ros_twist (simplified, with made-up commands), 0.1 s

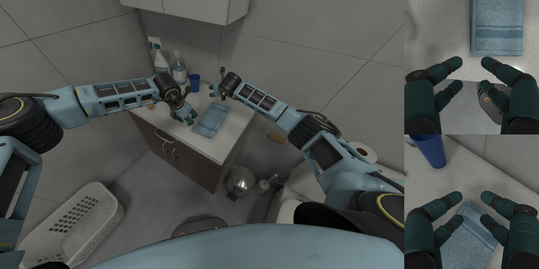R 715 -216 987, 74 -5 -67, -7 -100 0, 23, tips 19 -19 131, 19 19 131, -19 20 131, -19 -20 131. L 554 -27 982, 27 -22 -94, -64 -77 0, 23, tips 19 20 131, 19 -19 131, -19 -20 131, -19 19 131. Camera 128 -15 1430, 58 -11 -80, -19 -98 0

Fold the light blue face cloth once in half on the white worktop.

right_twist: {linear: {x: -0.119, y: -0.030, z: 0.041}, angular: {x: 0.00, y: 0.00, z: 0.00}}
right_gripper: {position: 0.023}
right_thumb: {thumb_x: 0.000, thumb_y: 0.000, thumb_z: 0.000}
right_index: {index_x: 0.000, index_y: 0.000, index_z: 0.000}
right_middle: {middle_x: 0.000, middle_y: 0.000, middle_z: 0.000}
right_ring: {ring_x: 0.000, ring_y: 0.000, ring_z: 0.000}
left_twist: {linear: {x: -0.095, y: 0.089, z: 0.036}, angular: {x: 0.00, y: 0.00, z: 0.00}}
left_gripper: {position: 0.023}
left_thumb: {thumb_x: 0.000, thumb_y: 0.000, thumb_z: 0.000}
left_index: {index_x: 0.000, index_y: 0.000, index_z: 0.000}
left_middle: {middle_x: 0.000, middle_y: 0.000, middle_z: 0.000}
left_ring: {ring_x: 0.000, ring_y: 0.000, ring_z: 0.000}
